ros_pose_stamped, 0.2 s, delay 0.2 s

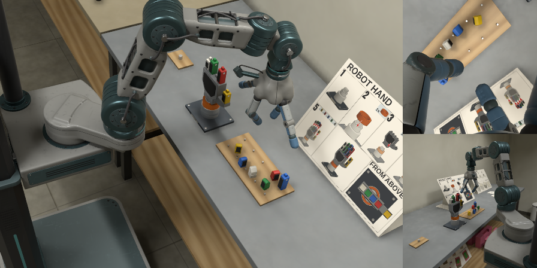R 537 -248 1051, 2 1 -100, 100 8 2, 30, tips 0 -24 157, 123 0 139, 0 25 158, -124 0 138. Base. Camera -135 -1031 2044, 35 58 -73, 90 -43 9
pose: {position: {x: 0.5367, y: -0.2478, z: 1.0507}, orientation: {x: 0.680, y: 0.733, z: 0.011, w: 0.002}}
gripper: {position: 0.0303}
thumb: {thumb_x: 0.0000, thumb_y: -0.0243, thumb_z: 0.1571}
index: {index_x: 0.1234, index_y: 0.0000, index_z: 0.1387}
middle: {middle_x: 0.0000, middle_y: 0.0250, middle_z: 0.1578}
ring: {ring_x: -0.1240, ring_y: 0.0000, ring_z: 0.1380}
base: {forward: 0.0000, left: 0.0000, turn_left: 0.000}

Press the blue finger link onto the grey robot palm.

pose: {position: {x: 0.5544, y: -0.3441, z: 0.9860}, orientation: {x: 0.678, y: 0.735, z: 0.000, w: 0.002}}
gripper: {position: 0.0300}
thumb: {thumb_x: 0.0000, thumb_y: -0.0244, thumb_z: 0.1571}
index: {index_x: 0.1241, index_y: 0.0000, index_z: 0.1385}
middle: {middle_x: 0.0000, middle_y: 0.0249, middle_z: 0.1579}
ring: {ring_x: -0.1244, ring_y: 0.0000, ring_z: 0.1385}
